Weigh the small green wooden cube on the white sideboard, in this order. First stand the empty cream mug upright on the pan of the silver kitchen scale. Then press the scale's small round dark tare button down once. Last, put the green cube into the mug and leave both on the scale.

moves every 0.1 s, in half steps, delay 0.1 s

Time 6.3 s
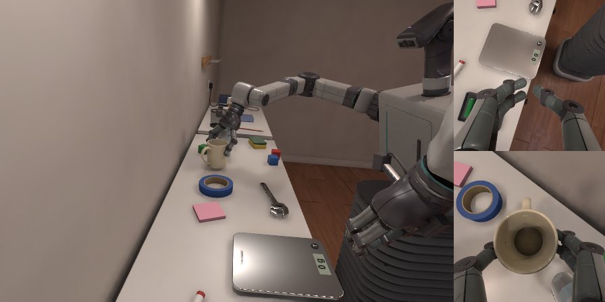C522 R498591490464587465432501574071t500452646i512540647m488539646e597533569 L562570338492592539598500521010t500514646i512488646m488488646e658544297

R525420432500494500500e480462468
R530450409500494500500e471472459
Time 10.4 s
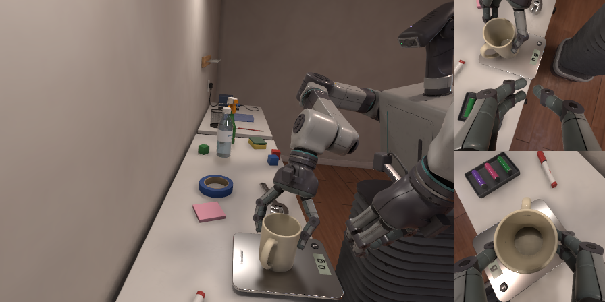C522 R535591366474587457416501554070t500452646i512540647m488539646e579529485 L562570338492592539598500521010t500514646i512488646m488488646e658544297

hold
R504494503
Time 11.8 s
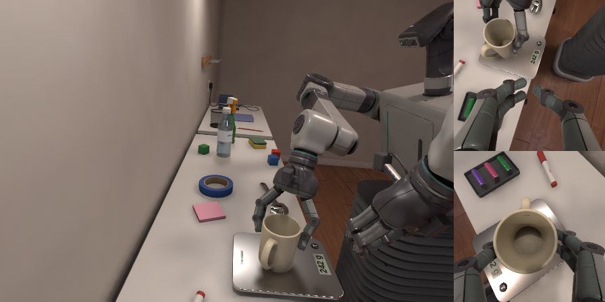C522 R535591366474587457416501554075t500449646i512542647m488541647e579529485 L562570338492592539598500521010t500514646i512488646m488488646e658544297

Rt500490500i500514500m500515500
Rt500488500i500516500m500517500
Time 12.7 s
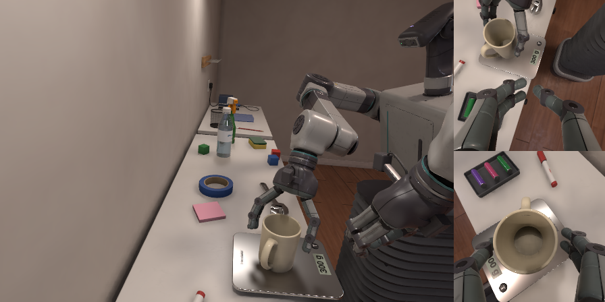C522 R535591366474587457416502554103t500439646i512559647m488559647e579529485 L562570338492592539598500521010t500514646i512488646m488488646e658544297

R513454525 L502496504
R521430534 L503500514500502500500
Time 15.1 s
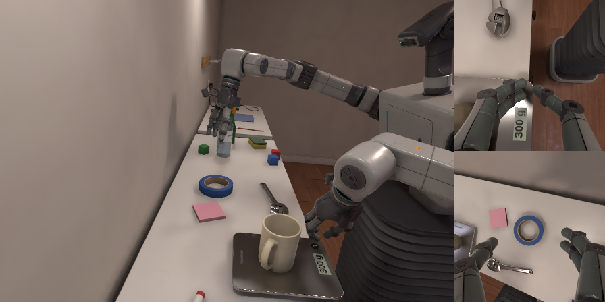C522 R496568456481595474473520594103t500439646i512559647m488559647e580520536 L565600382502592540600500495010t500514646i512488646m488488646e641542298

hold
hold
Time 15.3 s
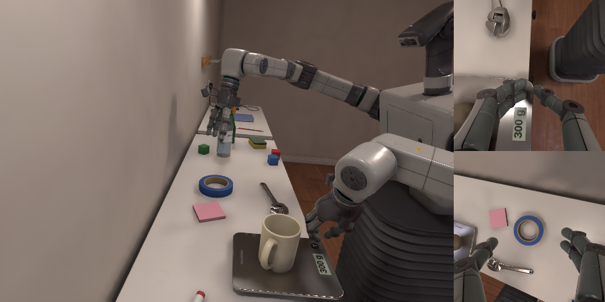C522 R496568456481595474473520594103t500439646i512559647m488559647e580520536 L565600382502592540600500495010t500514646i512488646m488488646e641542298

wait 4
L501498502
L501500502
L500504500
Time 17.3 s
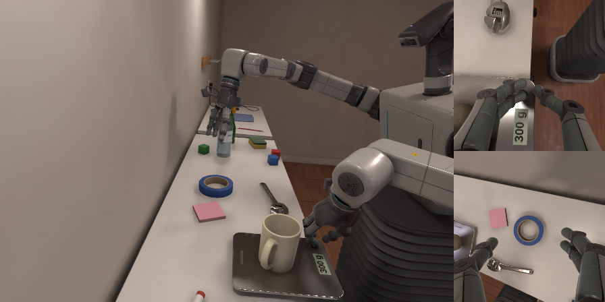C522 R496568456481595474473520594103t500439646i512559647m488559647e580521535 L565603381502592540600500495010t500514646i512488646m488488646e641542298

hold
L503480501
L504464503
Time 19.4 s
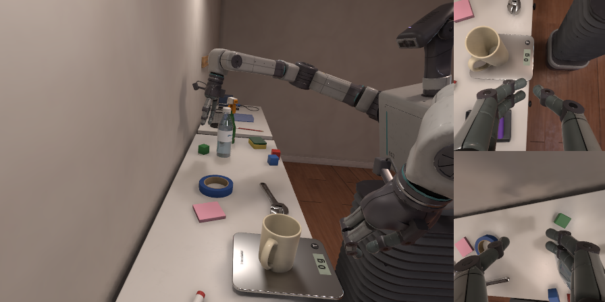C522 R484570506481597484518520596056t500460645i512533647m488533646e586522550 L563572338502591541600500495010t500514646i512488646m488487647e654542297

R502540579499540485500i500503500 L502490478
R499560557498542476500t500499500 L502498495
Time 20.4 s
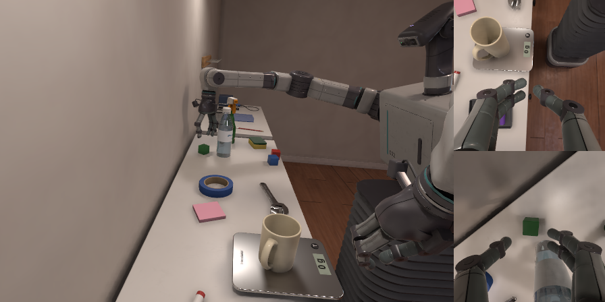C522 R483590524496599489556511582058t500462645i512537647m488537646e581531545 L563570331502592540600500495010t500514646i512488646m488487647e655542297

R503516501500502500500
R501536502498504501500
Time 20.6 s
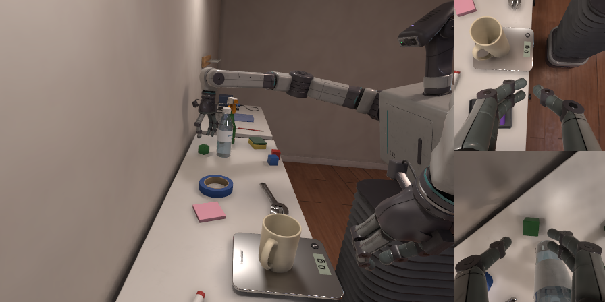C522 R483590524496599489556511582058t500462645i512537647m488537646e581531545 L563570331502592540600500495010t500514646i512488646m488487647e655542297

R501550502498504501500
R501548502500504500500e492520486
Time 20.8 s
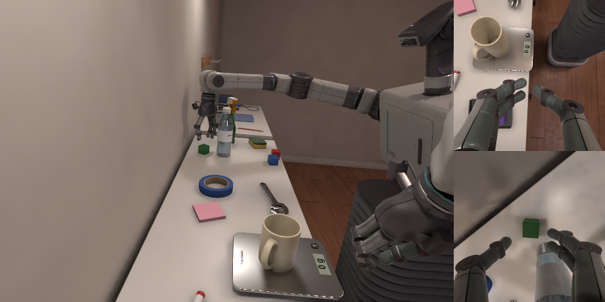C522 R483594524496599489557511581058t500462645i512537647m488537646e581533545 L563570331502592540600500495010t500514646i512488646m488487647e655542297

R501544502500504500500
R501534502
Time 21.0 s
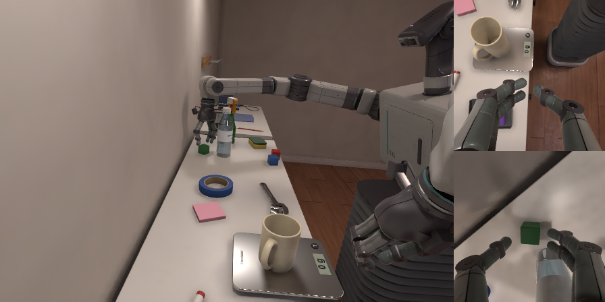C522 R482600524496599489558511580058t500462645i512537647m488537646e581535545 L563570331502592540600500495010t500514646i512488646m488487647e654542297

R504518503
hold
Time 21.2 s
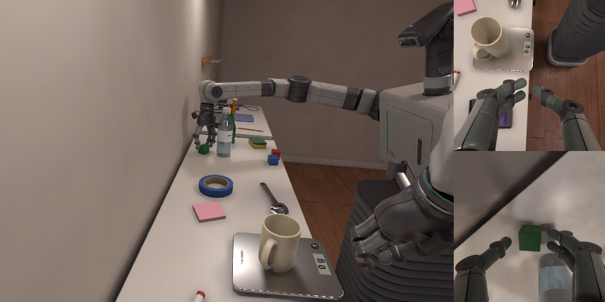C522 R482604524496599489559511580058t500462645i512537647m488537646e581537544 L563570331502592540600500495010t500514646i512488646m488487647e654542297

hold
hold
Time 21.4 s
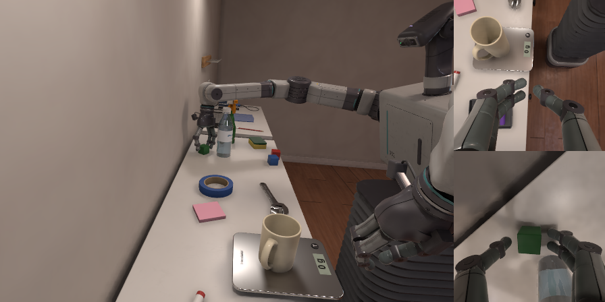C522 R482605524496599489559511580058t500462645i512537647m488537646e581537545 L563570331502592540600500495010t500514646i512488646m488487647e655542297

R503498501t500503500i500497500m500497500
Rt500508500i500492500m500492500
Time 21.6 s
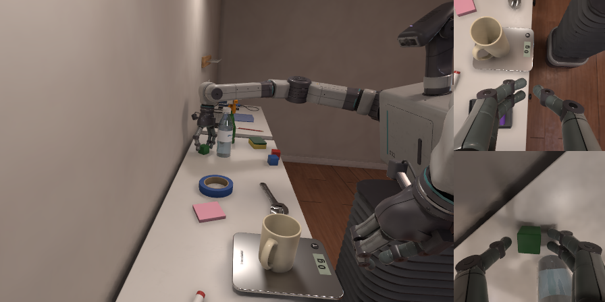C522 R482605524496599489559511580058t500462645i512537647m488537646e581537545 L563570331502592540600500495010t500514646i512488646m488487647e655542297

Rt500512500i500488500m500488500
Rt500512500i500488500m500488500
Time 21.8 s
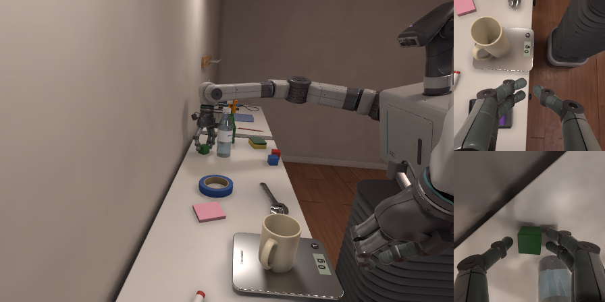C522 R482605524496599489559511580053t500465645i512535647m488535646e581537544 L563570331502592540600500495010t500514646i512488646m488487647e655542297

Rt500511500i500488500m500488500
Rt500503499i500497499m500498499
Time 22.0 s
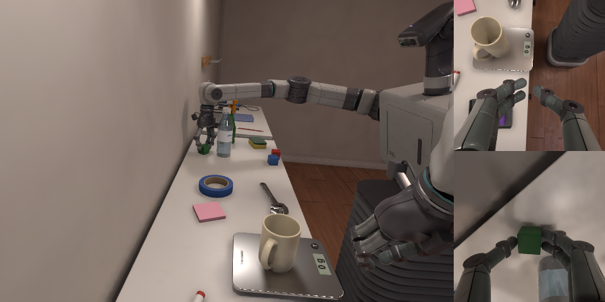C522 R482605524496599489559511580035t500474645i512526647m488526646e581537544 L563570331502592540600500495010t500514646i512488646m488487647e655542297

Rt500507498i500495498m500496499
Rt500512496i500491497m500493498
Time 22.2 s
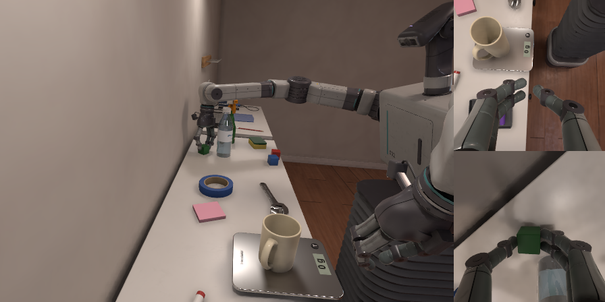C522 R482605524496599489559511580033t500474646i512525647m488524647e581537544 L563570331502592540600500495010t500514646i512488646m488487647e655542297

Rt500513496m500492498
Rt500513496i500489497m500490497e493514488
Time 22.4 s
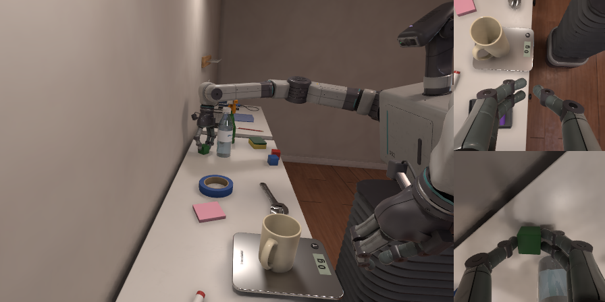C522 R482605524496599489559511580032t500476645i512525646m488524646e581537544 L563570331502592540600500495010t500514646i512488646m488487647e655542297

Re494524489
Re495532491
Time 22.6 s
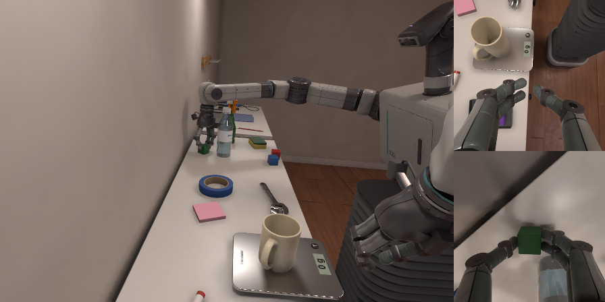C522 R482605524496599489559511580032t500476645i512525646m488524646e581538544 L563570331502592540600500495010t500514646i512488646m488487647e655542297

Re495532491
R505494502e494526489
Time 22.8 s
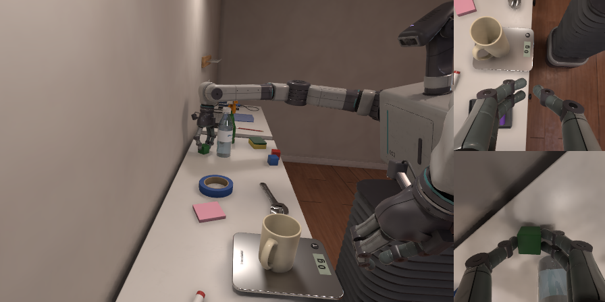C522 R482605524496599489559511580032t500476645i512525646m488524646e581541545 L563570331502592540600500495010t500514646i512488646m488487647e655542297

R504472500e493508488
R504446498e495488487
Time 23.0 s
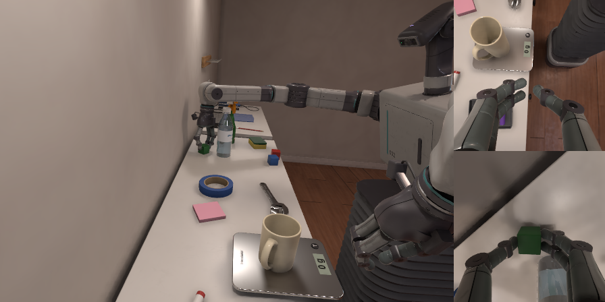C522 R482604524496599489559511580032t500476645i512525646m488524646e581543545 L563570331502592540600500495010t500514646i512488646m488487647e655542297

R502420499e494470485
R502404499500496504500e497462490
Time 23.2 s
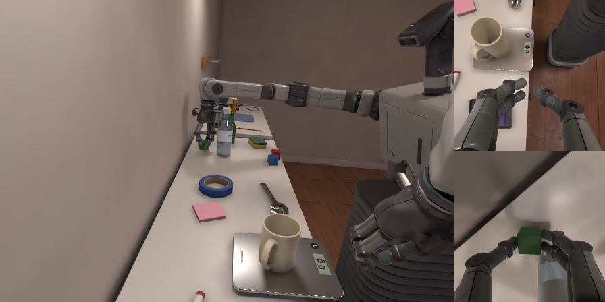C522 R482598524496599489559511580032t500476645i512525646m488524646e581542545 L563570331502592540600500495010t500514646i512488646m488487647e655542297

R504394495500486512500e507460510
R506392485497476520500e514464522
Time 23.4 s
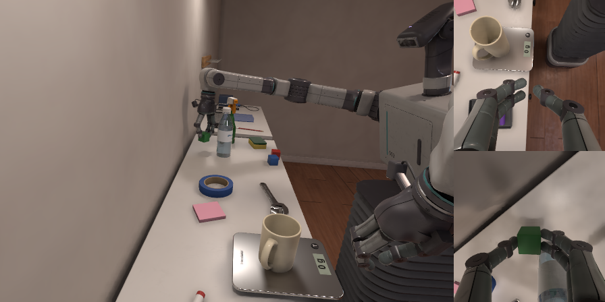C522 R481588524494599489557512581032t500476645i512525646m488524646e581538545 L563570331502592540600500495010t500514646i512488646m488487647e654542297

R508410457497466524500e512474518
R508432427498460522500e503482501
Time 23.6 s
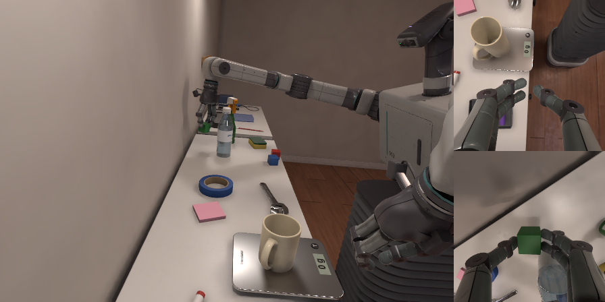C522 R482577522487598487548517586032t500476645i512525646m488524646e583534549 L563570331502592540600500495010t500514646i512488646m488487647e654542297

R507454405501460515500e489488476
R507470396500466509500e481494460
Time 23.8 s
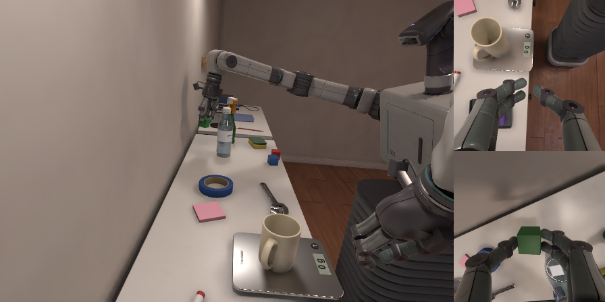C522 R482572515483597485537520591032t500476645i512525646m488524646e584532550 L563569331502592540600500495010t500514646i512488646m488487647e655541297

R511476391500470504500e481492456
R520478391497472504500e482494458
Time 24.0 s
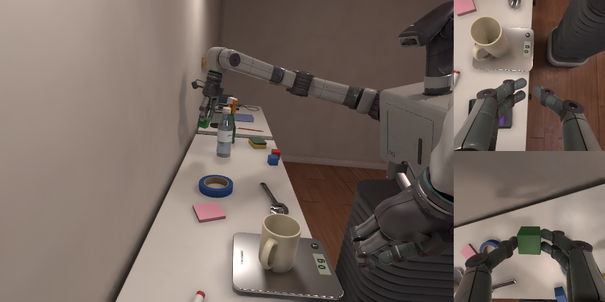C522 R482568502481597483522521595032t500476645i512525646m488524646e583531547 L563570331502592540600500495010t500514646i512488646m488487647e655542297

R528486396497476504500e484498463
R532482396498478505500
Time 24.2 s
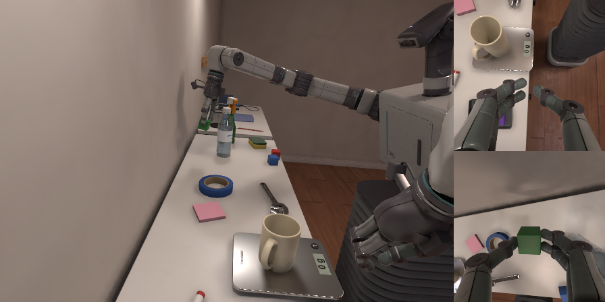C522 R484567490482597481512521597032t500476645i512525646m488524646e581530544 L563570331502592540600500495010t500514646i512488646m488487647e654542297

R541488396498480505500
R544492396498480505500
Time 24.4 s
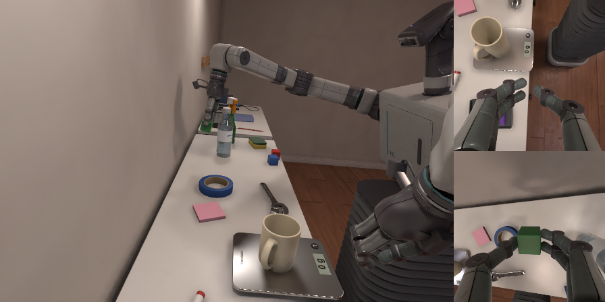C522 R488565479482596480504521598032t500476645i512525646m488524646e580529541 L563570331502592540600500495010t500514646i512488646m488487647e654542297

R545492398498480505500
R548492401498482505500
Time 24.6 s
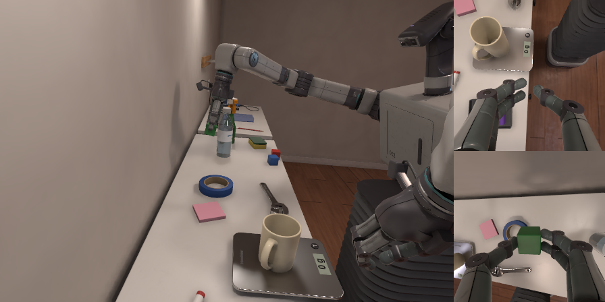C522 R492565468482596478497522598032t500476645i512525646m488524646e579530539 L563570331502592540600500495010t500514646i512488646m488487647e655542297

R550490400498482505500
R548490401497482506500
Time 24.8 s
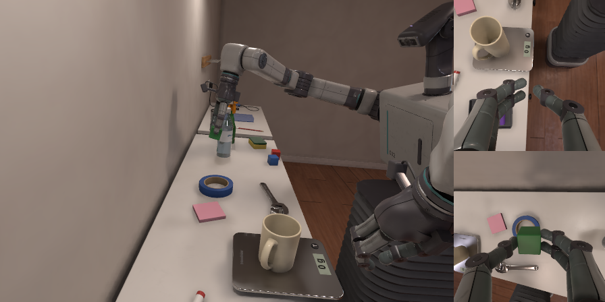C522 R497564457481595477490522597032t500476645i512525646m488524646e578530536 L563570331502592540600500495010t500514646i512488646m488487647e654542297

R546492400498482508500
R546494400499482507500
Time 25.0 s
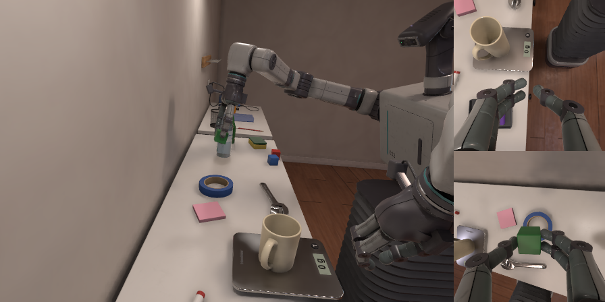C522 R502563447480595474483522596032t500476645i512525646m488524646e577530532 L563570331502592540600500495010t500514646i512488646m488487647e654542297

R547492397499482507500e491492441
R547490397498482505500e492490439
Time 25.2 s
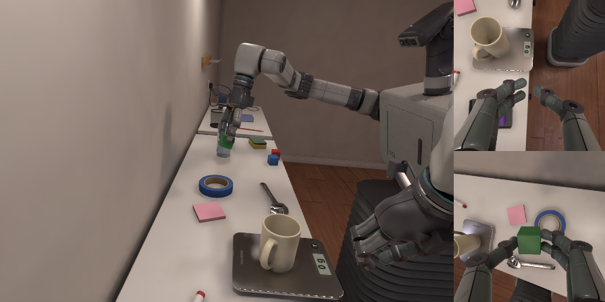C522 R506563436480594473476522595032t500476645i512525646m488524646e576531528 L563570331502592540600500495010t500514646i512488646m488487647e654542297

R545490398498482508500e494492435
R543494399499482507500e494498430
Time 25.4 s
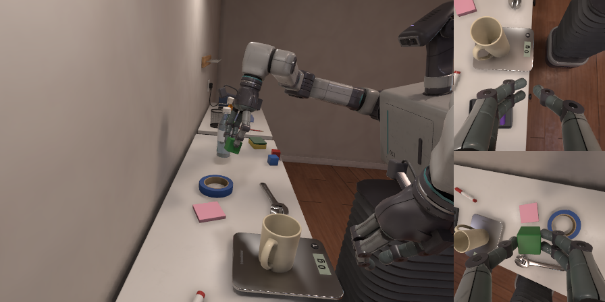C522 R511562424480594472470521593032t500476645i512525646m488524646e575529522 L563570331502592540600500495010t500514646i512488646m488487647e654541297

R543488399498482508500e499494428
R548496399499482507500e500498425
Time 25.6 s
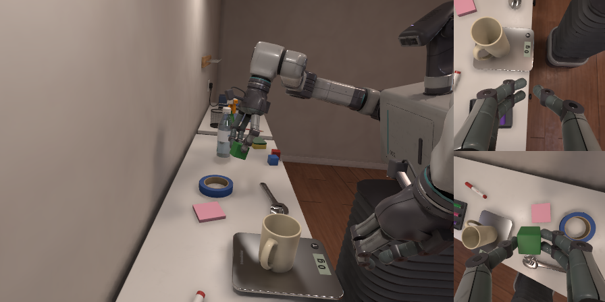C522 R514562417479593471465521591032t500476645i512525646m488524646e575528515 L563570331502592540600500495010t500514646i512488646m488487647e654541297

R547490402498484508500e506494426
R548498401498484508500e506500424
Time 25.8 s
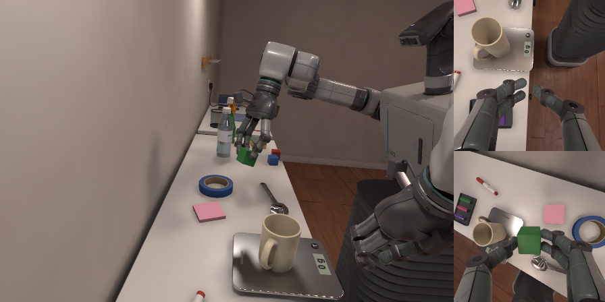C522 R519561403478592469457520588032t500476645i512525646m488524646e575528508 L563570331502592540600500495010t500514646i512488646m488487647e654541297

R546492400498482508500e513496420
R548494403500482509500e517486418
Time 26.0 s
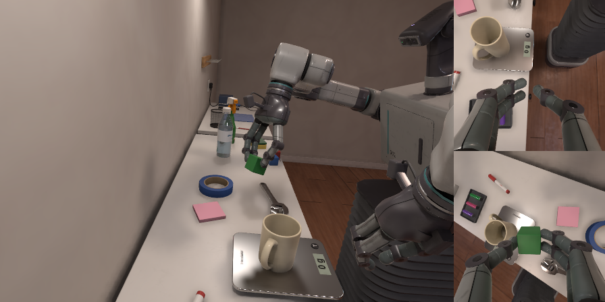C522 R524561392478592467451519585032t500476645i512525646m488524646e576527501 L563570331502592540600500495010t500514646i512488646m488487647e654541297

R548494401499482510500e523484417
R546504409498486508500e523496421
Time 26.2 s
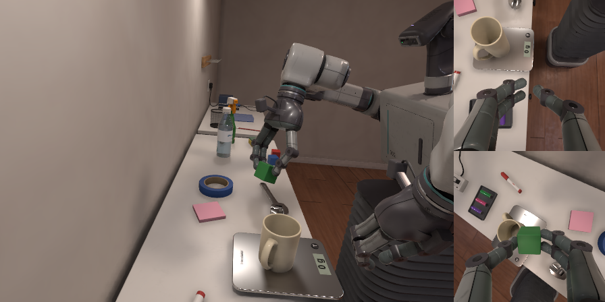C522 R529561381477591466445517582032t500476645i512525646m488524646e578525492 L563570331502592540600500495010t500514646i512488646m488487647e654541297

R538510423498488508500
R530524443498490505500
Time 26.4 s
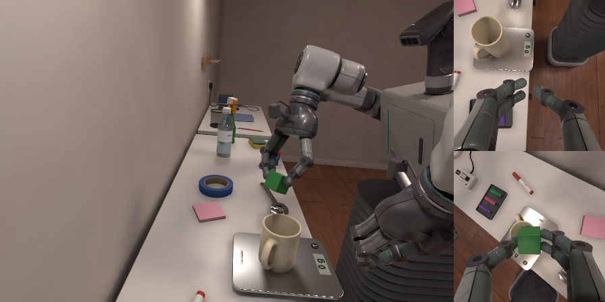C522 R533562372477590464441516579032t500476645i512525646m488524646e580524485 L563570331502592540600500495010t500514646i512488646m488487647e654541297

R516528471499494503500
R509526491
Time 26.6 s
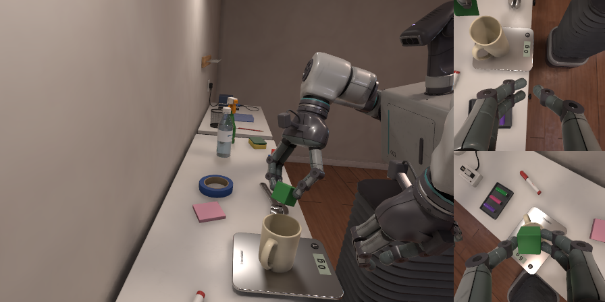C522 R536565366476590463438515577032t500476645i512525646m488524646e582526480 L563570331502592540600500495010t500514646i512488646m488487647e654541297

R504514503
hold
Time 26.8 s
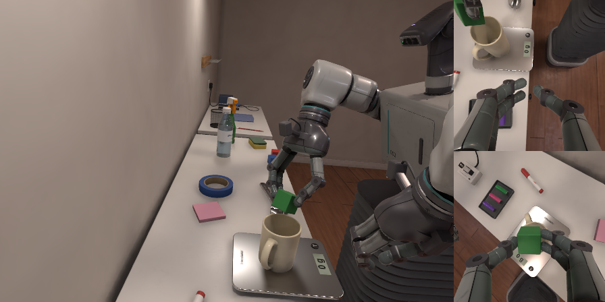C522 R536568365476590463438515577032t500476645i512525646m488524646e582527478 L563570331502592540600500495010t500514646i512488646m488487647e654541297

hold
hold
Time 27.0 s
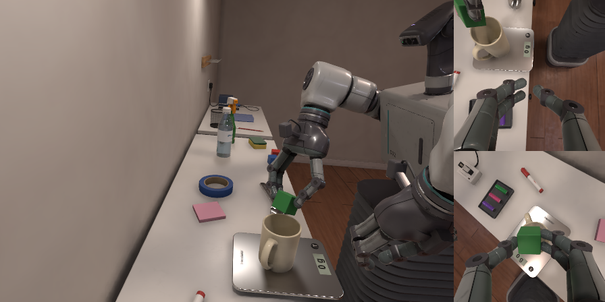C522 R536568366476590463438515577032t500476645i512525646m488524646e582528479 L563570331502592540600500495010t500514646i512488646m488487647e654541297

R501512502
R499526503
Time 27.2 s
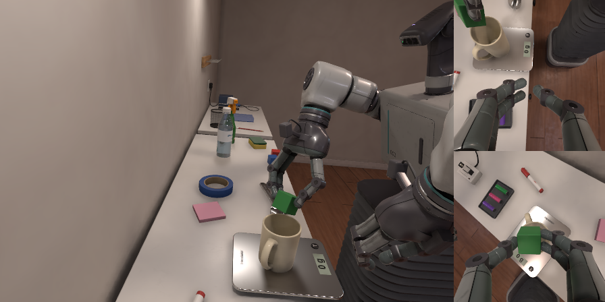C522 R536568365476590463438515577032t500476645i512525646m488524646e582528479 L563570331502592540600500495010t500514646i512488646m488487647e654541297

R500534504
R502532504
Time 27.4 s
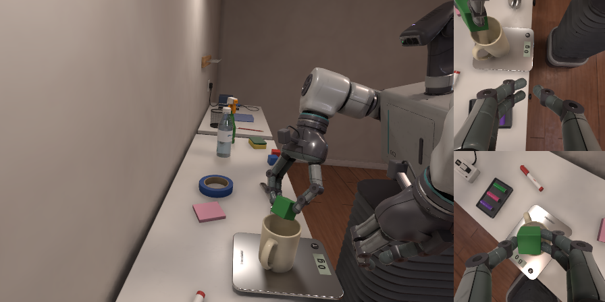C522 R536572366476590463438515577032t500476645i512525646m488524646e581529479 L563570331502592540600500495010t500514646i512488646m488487647e654541297

R504528503
R504524503e500508496
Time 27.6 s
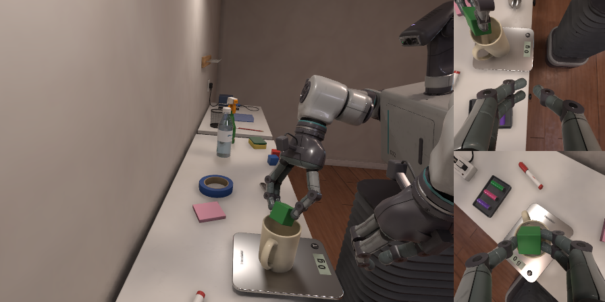C522 R536575366476590463438515577032t500476645i512525646m488524646e581531479 L563570331502592540600500495010t500514646i512488646m488487647e654541297

Re500502496
hold
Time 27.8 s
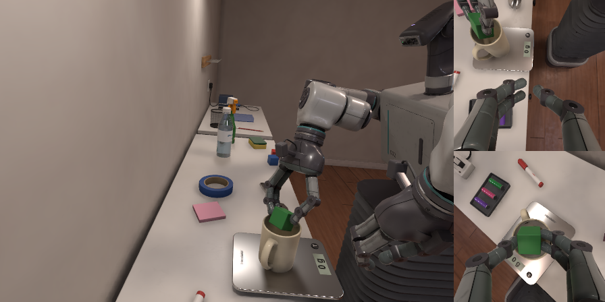C522 R536578366476590463438515577032t500476645i512525646m488524646e581532480 L563570331502592540600500495010t500514646i512488646m488487647e654541297

R504496503
hold
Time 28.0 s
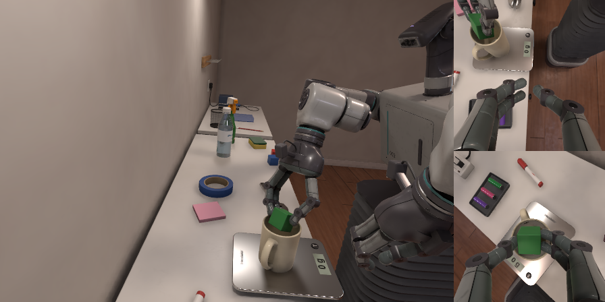C522 R536578366476590463438515577032t500476645i512525646m488524646e580532480 L563570331502592540600500495010t500514646i512488646m488487647e654542297

hold
hold
Rt500506498i500495499m500495499
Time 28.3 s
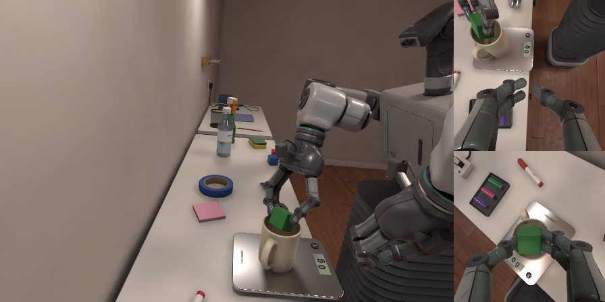C522 R536578366476590463438515577032t500476645i512525646m488524646e580532480 L563570331502592540600500495010t500514646i512488646m488487647e654542297

Rt500499500i500499500m500499500
Ri500501500m500501500
Rt500499500i500502500m500502500
Rt500499500i500503500m500503500
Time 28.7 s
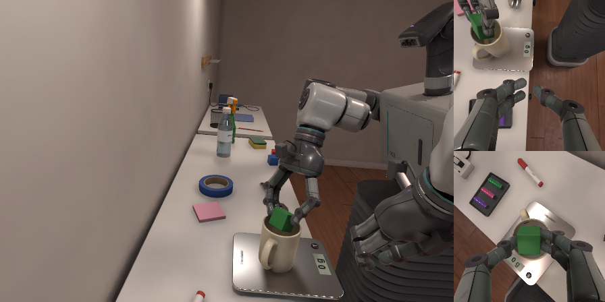C522 R536578366476590463438515577034t500474645i512525647m488524646e580532480 L563570331502592540600500495010t500514646i512488646m488487647e654542297

Rt500498500i500503500m500503500
Rt500497500i500503500m500503500
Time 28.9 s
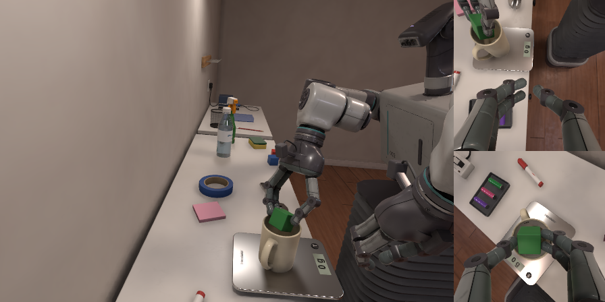C522 R536578366476590463438515577036t500474645i512527647m488526646e580532480 L563570331502592540600500495010t500514646i512488646m488487647e654542297

Rt500496500
Rm500502500
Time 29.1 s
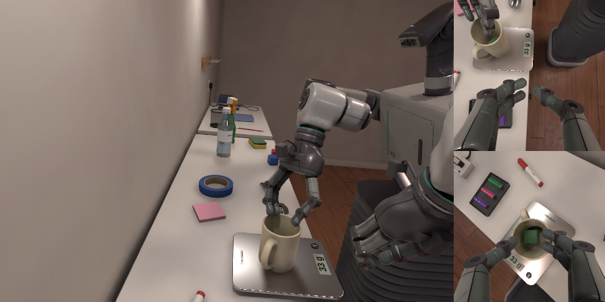C522 R536578366476590463438515577039t500472645i512528647m488528646e580532480 L563570331502592540600500495010t500514646i512488646m488487647e654542297

hold
R501484502
